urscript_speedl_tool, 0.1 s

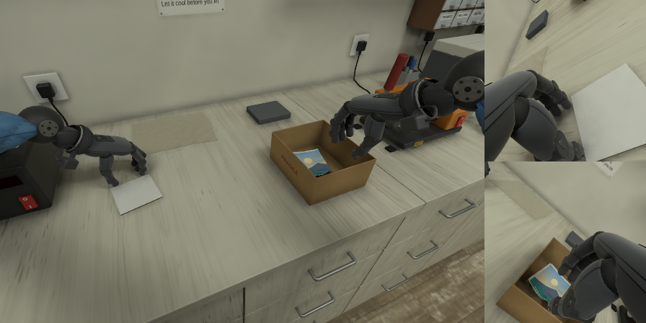R 212 290 409, -9 98 15, -47 -18 86, 32, tips 17 23 124, 26 71 125, 6 71 124, -15 71 121. L -298 439 478, -2 100 5, -72 2 -70, 50, tips 16 -14 124, 27 -80 125, 6 -80 125, -16 -80 121. Camera 456, 0 64 77, 100 0 0

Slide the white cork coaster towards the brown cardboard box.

speedl(in_tool([0.105, -0.196, -0.037, -0.59, 0.04, -0.22]), a=5) # right
rq_move(169) # right
set_thumb([0.000, 0.000, 0.000]) # right
set_index([0.000, 0.000, 0.000]) # right
set_middle([0.000, 0.000, 0.000]) # right
set_ring([0.000, 0.000, 0.000]) # right
speedl(in_tool([0.081, 0.052, -0.009, -0.06, 0.00, -0.69]), a=5) # left
rq_move(122) # left
set_thumb([0.000, 0.000, 0.000]) # left
set_index([0.000, 0.000, 0.000]) # left
set_middle([0.000, 0.000, 0.000]) # left
set_ring([0.000, 0.000, 0.000]) # left
